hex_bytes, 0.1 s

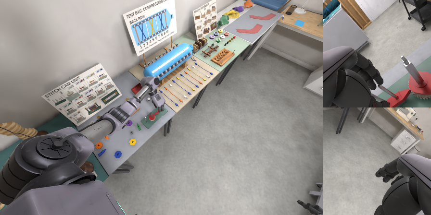R 509 588 -156, 0 100 0, 71 0 71, 96, tips 15 -12 123, 26 105 124, 5 106 125, -16 106 122, -40 102 103. L -28 811 423, 3 100 -1, -66 3 75, 28, tips 15 -25 124, 22 -68 125, 5 -68 125, -11 -40 66, -27 -37 61. Base. Head 45 62. Camera 899, 0 88 47, 100 0 0

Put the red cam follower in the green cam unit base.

8008008008008008000008008008008008008008008008008008008008008008007FD7F27B9800800800B478008008007FC7EC8008007F27FF800800800800800800800800800800800
